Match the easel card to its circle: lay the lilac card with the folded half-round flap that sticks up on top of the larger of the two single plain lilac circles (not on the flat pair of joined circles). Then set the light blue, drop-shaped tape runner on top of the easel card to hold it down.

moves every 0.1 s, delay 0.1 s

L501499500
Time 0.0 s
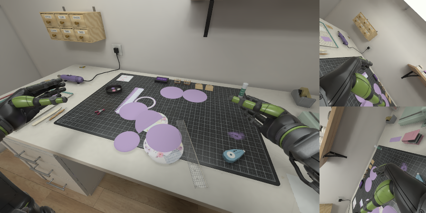C538 R559553327443499582575538553096t515488623i521606624m504606625r487607622l472604602e620591249 L428550332582499558558501418096t515512623i521394624m504394625r487393622l472396602e416625270

R501497500 L501496500
R501490500e500491500 L500490500e499491500
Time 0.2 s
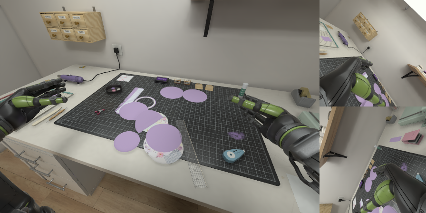C538 R559553327443499582575538553096t515488623i521606624m504606625r487607622l472604602e620591249 L429550332582499558558501418096t515512623i521394624m504394625r487393622l472396602e416625270

R501481500e500482500 L500482500e500482500
R500475500e500477501 L501476500e499477501
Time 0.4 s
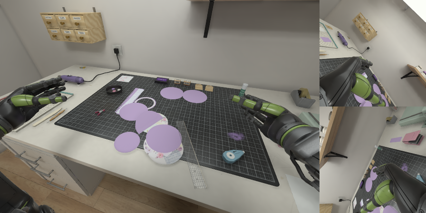C538 R560552327443499582575538553096t515488623i521606624m504606625r487607622l472604602e620591249 L428549332582499558558501418096t515512623i521394624m504394625r487393622l472396602e415626270

R500475500e500477503 L501474500e497476502
R500477500e500478501 L501476500e498477501
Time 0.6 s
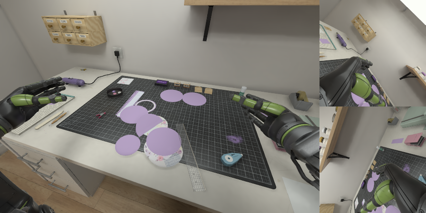C538 R559551327443499582575538553096t515488623i521606624m504606625r487607622l472604602e620591249 L429549332582499558558501418096t515512623i521394624m504394625r487393622l472396602e415626270

R501481500e500481498 L500481500e503481498
R501490500e500487495 L500490499e507489496
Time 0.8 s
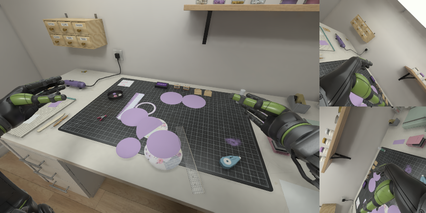C538 R559551327443499582575538553096t515488623i521606624m504606625r487607622l472604602e620591250 L429548332582499558558501418096t515512623i521394624m504394625r487393622l472396602e414625271

Le505496497
R500500499 L501499500
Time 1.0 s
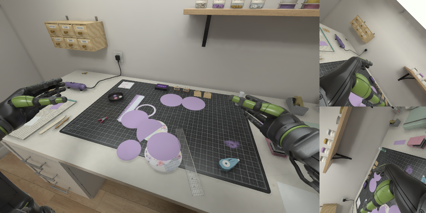C538 R559553327443499582575538553096t515488623i521606624m504606625r487607622l472604602e620591249 L428550332582499558558501418096t515512623i521394624m504394625r487393622l472396602e416626270

hold
hold
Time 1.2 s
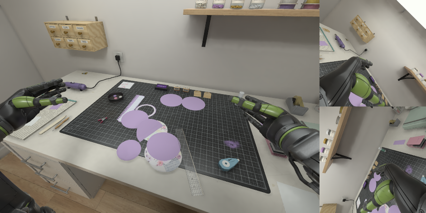C538 R559553327443499582575538553096t515488623i521606624m504606625r487607622l472604602e620591248 L428550332582499558558501418096t515512623i521394624m504394625r487393622l472396602e416626270

R501499500
Lm500502500
Li498500500m500519499r500511501l500502501
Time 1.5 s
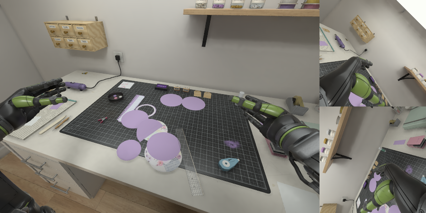C538 R559553327443499582575538553096t515488623i521606624m504606625r487607622l472604602e620591248 L428550332582499558558501418096t515512623i521394624m504394625r487393622l472396602e416625270

Li496500500m500544485r500542494l502524507
Li495500500m501556462r502564467l506554496
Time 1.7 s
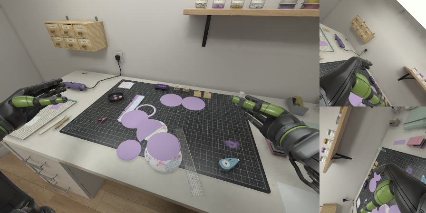C538 R559553327443499582575538553096t515488623i521606624m504606625r487607622l472604602e620591248 L428550332582499558558501418096t515512623i520394624m504405625r487399622l472397603e416625270

Lm502543456r503553448l507562468
Li498500500m502519467r502525453l504539454
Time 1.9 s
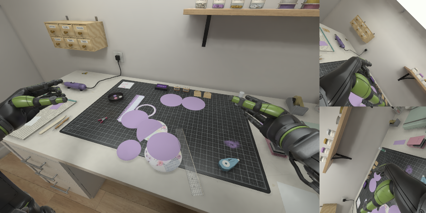C538 R559553327443499582575538553096t515488623i521606624m504606625r487607622l472604602e620591248 L428550332582499558558501418077t515512623i517395624m505446601r488448604l476435606e416625270

Lm501504486r501504475l501512464
Lm501501494l501500483
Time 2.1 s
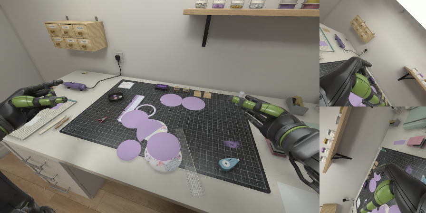C538 R559553327443499582575538553096t515488623i521606624m504606625r487607622l472604602e620591248 L428550332582499558558501418071t515512623i516396624m506456580r490460571l478462570e416625270

Lt500499500i499501500m500500496r500500497l501500495
L507505505497500501500t500489501i499511501l501500496
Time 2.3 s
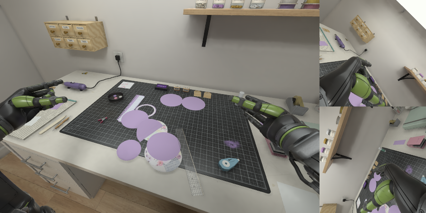C538 R559553327443499582575538553096t515488623i521606624m504606625r487607622l472604602e620591248 L428550332582499558558501418072t515512623i516395624m506456577r490460568l478461562e416625270

L516513513493501503500t500488501m500500498l500500498
L522517519490501505500t500485501i500515501
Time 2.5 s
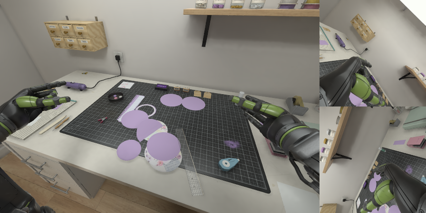C538 R559553327443499582575538553096t515488623i521606624m504606625r487607622l472604602e620591248 L431552334582502557557499418062t515506624i515402625m506456575r490460566l479461560e416625270

L523518520486501507500t500487500i500513500
L523518520484501508500t500487500i500513500
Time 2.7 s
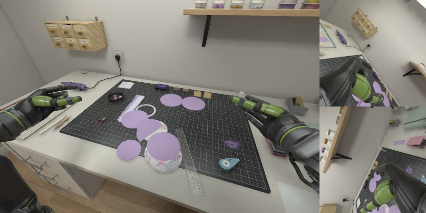C538 R559553327443499582575538553096t515488623i521606624m504606625r487607622l472604602e620591248 L436556339582510556557495418050t515498624i515409625m506456575r490460566l479461560e415625270

L522517520484501507500t500487500i500512500
L522516520485501507500t500488500i500512500
